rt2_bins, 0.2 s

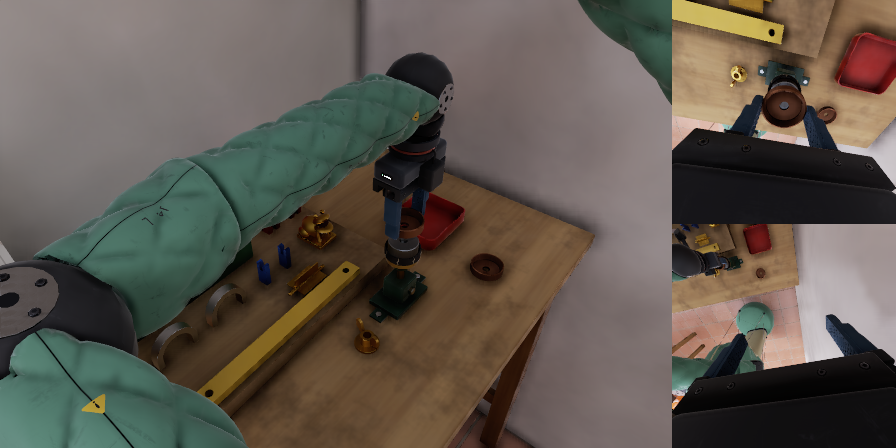R 504 -542 680, 0 0 -100, 0 -100 0, 110. L 659 -257 174, 0 0 -100, -3 -100 0, 57. Camera 352 269 668, 50 -59 -64, -77 -64 -2

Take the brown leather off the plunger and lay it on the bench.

0 127 128 128 128 128 128 0 128 128 135 128 128 128 146
